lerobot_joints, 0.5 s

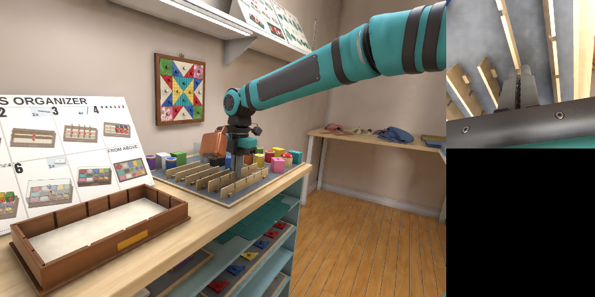R joints 37 -1 108 0 73 -106, 519 -349 891, 0 0 -100, -93 37 0, 3. Camera 365 355 1136, 27 -94 -22, -96 -28 4
{"j1.pos": 37.3, "j2.pos": -0.9, "j3.pos": 108.0, "j4.pos": 0.1, "j5.pos": 72.6, "j6.pos": -105.8, "grip.pos": 3}

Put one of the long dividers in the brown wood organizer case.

{"j1.pos": 35.4, "j2.pos": -2.2, "j3.pos": 102.1, "j4.pos": 0.1, "j5.pos": 79.9, "j6.pos": -92.2, "grip.pos": 0}
